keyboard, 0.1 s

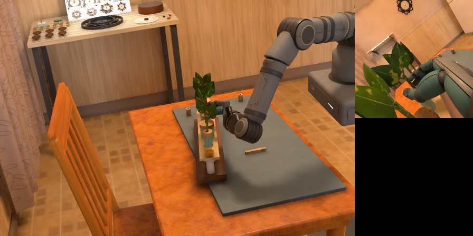R 14 676 1456, -88 7 48, 48 1 88, 16, tips 13 25 104, 17 54 105, 3 54 105. Base. Camera 845, -5 43 90, 99 11 0

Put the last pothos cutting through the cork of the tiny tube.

> d3 s1 index 0 1 0
